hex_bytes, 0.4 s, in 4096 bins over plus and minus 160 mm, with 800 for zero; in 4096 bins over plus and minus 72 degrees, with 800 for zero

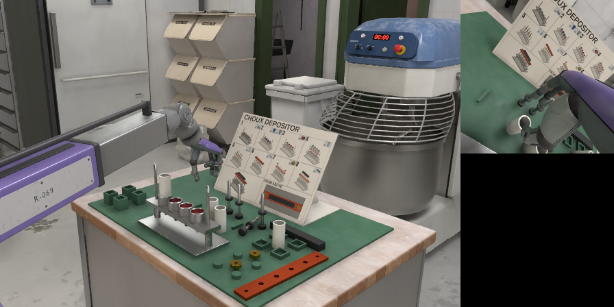R -75 489 1361, 0 100 0, 74 0 67, 48, tips 15 16 122, 24 79 123, 6 79 123, -9 32 78, -18 33 70. Base. Camera 1550, 0 30 95, 100 0 0

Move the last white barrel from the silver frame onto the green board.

9C15A26328008008007A4800800800800800800800800800800800800800800800800800800
